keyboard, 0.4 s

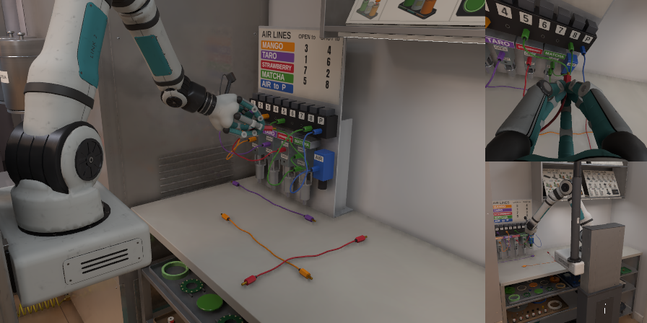R 42 293 1177, 84 45 32, 9 46 -88, 6, tips 0 -13 149, 8 -3 147, 5 7 146, -6 8 148, -6 -4 146. Base. Camera 594, 0 32 95, 100 0 0

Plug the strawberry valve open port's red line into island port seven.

> d34 f11 w29 k8 q11 l6 x6
